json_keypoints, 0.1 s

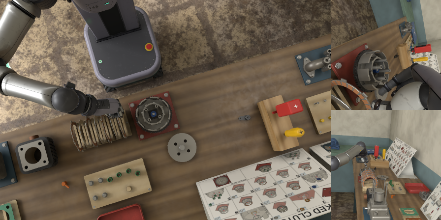R 492 -58 154, 38 0 -92, 0 100 0, 3, tips 12 28 105, 13 51 105, 5 37 62, -8 34 56. Base. Camera 630 71 1122, -11 3 -99, 30 96 0
{"arm": {"points": [446.3, -58.0, 264.9, 492.3, -69.5, 154.1, 492.3, -46.3, 154.1], "thumb": [12.3, 28.2, 104.6], "index": [13.0, 51.1, 105.4], "middle": [5.4, 36.7, 61.8], "ring": [-8.4, 33.6, 55.5]}, "base": [0.0, 0.0, 0.000]}

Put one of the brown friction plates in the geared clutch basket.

{"arm": {"points": [447.5, -58.4, 246.3, 493.5, -70.8, 135.5, 493.5, -46.1, 135.5], "thumb": [12.0, 27.0, 105.0], "index": [12.6, 51.8, 105.7], "middle": [5.1, 36.7, 61.5], "ring": [-8.4, 33.7, 55.1]}, "base": [0.1, -0.1, 0.000]}
